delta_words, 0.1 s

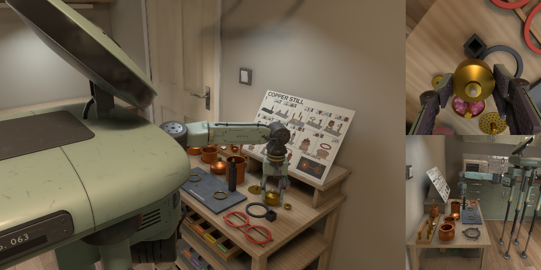R 259 627 947, 1 100 0, -99 1 12, 52. Base. Camera 715, 0 38 93, 100 0 0

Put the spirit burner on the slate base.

R left 55 down 1 away 17 tipaway 0 close 8 B500500500
